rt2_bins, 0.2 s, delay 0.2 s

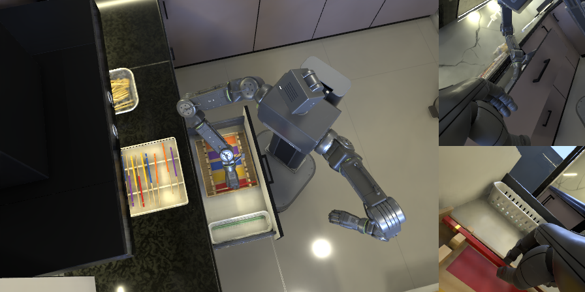R 337 -60 32, 10 18 -98, 60 77 21, 0, tips 17 31 105, 17 47 106, 4 29 64, -7 28 54, -17 30 50. L 199 388 222, 9 -33 -94, -24 91 -34, 36, tips 13 -15 105, 18 -63 105, 3 -64 106, -10 -64 102, -23 -66 92. Base. Camera 696 162 1847, -24 -22 -94, -64 77 -1

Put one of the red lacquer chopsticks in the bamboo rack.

0 128 128 128 128 128 128 230 133 118 128 128 135 129 128 128 128 128 128 128 128 128 128 128 128 128 128 128 128 140 128 128 128 128 128 128 128 128 128 128 128 128 128 128 128 128 128 128
